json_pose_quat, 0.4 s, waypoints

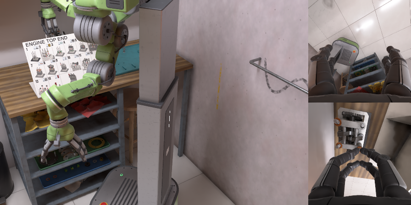R 664 -338 1036, 0 0 -100, -89 45 0, 0, tips 18 -7 147, 18 9 147, -18 6 146, -18 -6 145. L 96 469 924, 0 0 -100, 93 37 0, 126, tips 18 74 147, 18 -74 147, -18 -74 147, -18 74 147. Base. Camera -506 1272 1782, 26 -80 -54, -95 -32 2
{"right": {"position": [0.664, -0.338, 1.036], "rotation": [0.001, 0.525, -0.851, 0.000], "gripper": 0.000, "thumb": [0.018, -0.007, 0.147], "index": [0.018, 0.009, 0.147], "middle": [-0.018, 0.006, 0.146], "ring": [-0.018, -0.006, 0.145]}, "left": {"position": [0.096, 0.469, 0.924], "rotation": [0.001, 0.560, 0.828, 0.000], "gripper": 0.126, "thumb": [0.018, 0.074, 0.147], "index": [0.018, -0.074, 0.147], "middle": [-0.018, -0.074, 0.147], "ring": [-0.018, 0.074, 0.147]}, "base": [0.000, 0.000, 0.000]}

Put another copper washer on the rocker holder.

{"right": {"position": [0.664, -0.338, 1.035], "gripper": 0.011, "thumb": [0.018, -0.013, 0.147], "index": [0.018, 0.013, 0.146], "middle": [-0.018, 0.013, 0.147], "ring": [-0.018, -0.013, 0.146]}, "left": {"position": [0.096, 0.468, 0.924]}}
